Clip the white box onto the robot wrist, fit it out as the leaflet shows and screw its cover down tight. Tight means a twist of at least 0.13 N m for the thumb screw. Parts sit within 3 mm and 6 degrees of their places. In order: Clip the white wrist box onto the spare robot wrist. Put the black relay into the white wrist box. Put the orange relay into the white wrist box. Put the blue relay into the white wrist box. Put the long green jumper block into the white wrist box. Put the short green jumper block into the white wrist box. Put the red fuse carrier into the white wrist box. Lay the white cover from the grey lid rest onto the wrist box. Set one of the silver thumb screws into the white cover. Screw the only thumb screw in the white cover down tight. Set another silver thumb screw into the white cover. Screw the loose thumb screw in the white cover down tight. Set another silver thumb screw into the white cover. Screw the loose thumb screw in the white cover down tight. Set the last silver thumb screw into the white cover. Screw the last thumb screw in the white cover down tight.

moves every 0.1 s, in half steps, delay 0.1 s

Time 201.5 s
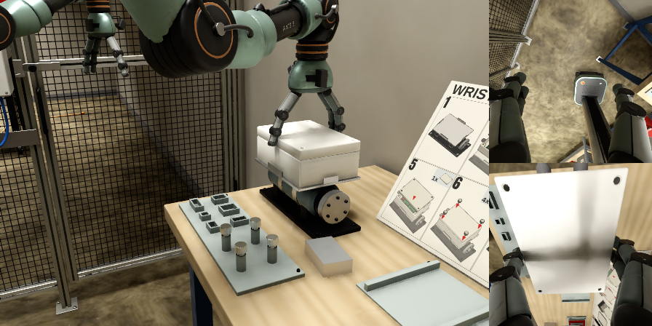C520 R530555446500600499592500540125t500422643i512564647m488564647e481505383 L404534535500600500581500442126t500575645i512426647m488426647e363502473

R499498499
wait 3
R497498497t500518506i500482503m500484503
R497500497t500503502i500497501m500497501
Rt500499500i500501500m500501500
Rt500498500i500502500m500502500
R497500497t500497499i500503500m500503500
Rt500496498i500508500m500508499
Rt500490493i500519493m500518493
Rt500495496i500514494m500514494
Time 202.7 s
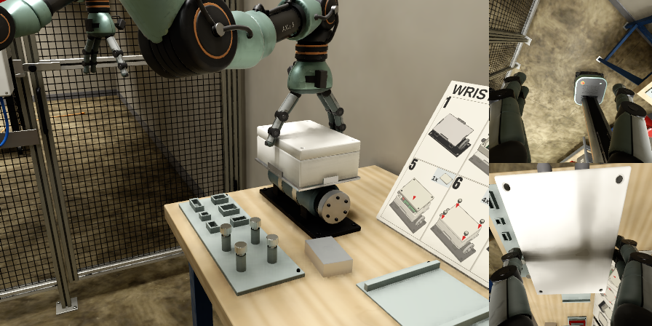C520 R530555446500600498592500540126t500415640i512576645m488575645e481505383 L404534535500600500581500442126t500575645i512426647m488426647e363502473

Rt500499498
Rt500503501
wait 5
R497498497
R497496497
R496492496
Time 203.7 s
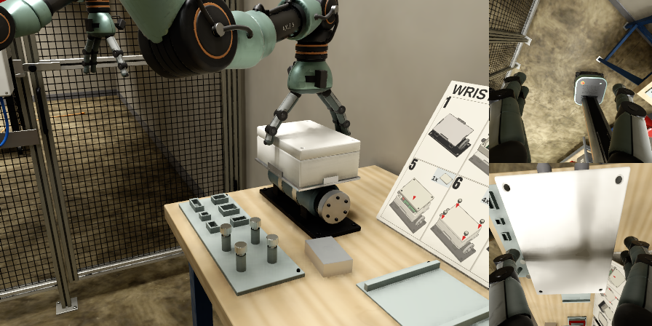C520 R530555446500600498592500540126t500415639i512584640m488584641e481505383 L404534535500600500581500442126t500575645i512426647m488426647e363502473

R497488497
R497486497
R499476496
R497464494501498499500
R493458487
